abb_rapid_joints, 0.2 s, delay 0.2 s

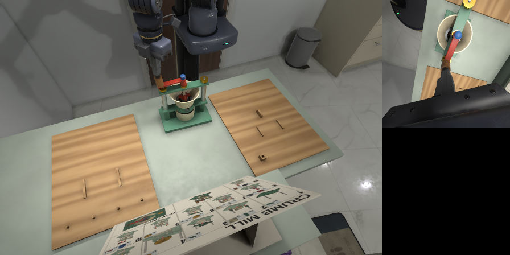R joints 40 43 56 0 80 -162, 483 -357 1122, 1 -1 -100, 84 54 0, 0. Torso joints 584. Base. Camera 1036 -458 1582, -53 22 -82, 37 93 0
MoveAbsJ [40.0,42.6,56.5,-0.2,80.2,-162.5], vmax, fine, tool0;
g_MoveTo 0.0;
Set_torso [584.3];
Set_base [0.0,0.0,0.0];

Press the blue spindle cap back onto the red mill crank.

MoveAbsJ [39.9,43.9,58.5,0.1,77.7,-162.4], vmax, fine, tool0;
Set_torso [582.6];
Set_base [0.1,0.2,0.0];
